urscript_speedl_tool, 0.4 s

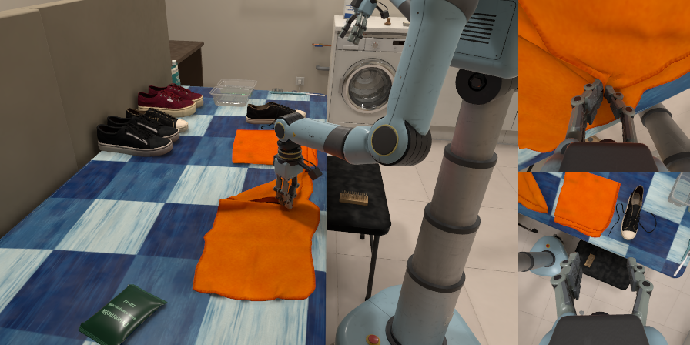R 328 273 1512, -42 90 -9, -27 -3 96, 75. L 87 620 940, 1 100 0, 76 0 65, 2. Camera 1391, 0 49 87, 100 -1 0

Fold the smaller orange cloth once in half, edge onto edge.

speedl(in_tool([0.000, 0.000, 0.000, 0.00, 0.00, 0.00]), a=5) # right
rq_move(72) # right
speedl(in_tool([0.005, -0.010, -0.054, 0.00, 0.00, 0.00]), a=5) # left
rq_move(253) # left
